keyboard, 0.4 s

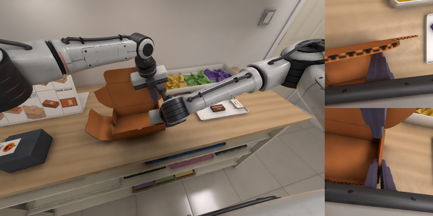R -2 430 366, -14 80 59, 97 -2 26, 9. L -32 371 416, 12 98 17, 96 -16 23, 0. Base. Camera 1326, 0 71 70, 100 0 0

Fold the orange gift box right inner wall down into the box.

R> x3 L> d11 f26 w3
